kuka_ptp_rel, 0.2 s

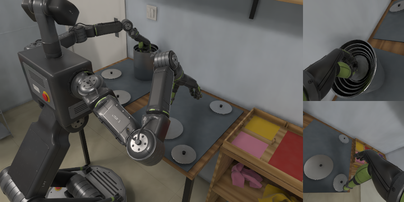R joints 112 105 -77 132 -96 93 -138, 311 -428 1070, 0 0 -100, 96 -29 0, 96, tips 15 -12 123, 21 106 124, 4 106 125, -13 107 122, -28 104 102. L joints 89 25 -83 54 91 -56 -4, 681 131 961, -1 -5 -100, -84 53 -2, 0, tips 15 -41 123, 25 -64 127, 5 -47 122, -10 -43 56, -22 -41 51. Torso joints 380. Base. Camera -350 -840 1611, 61 53 -59, 67 -74 2

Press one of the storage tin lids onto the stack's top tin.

L: PTP_REL {A1 -0.37, A2 -0.14, A3 0.21, A4 -0.28, A5 -0.20, A6 0.16, A7 -0.21}
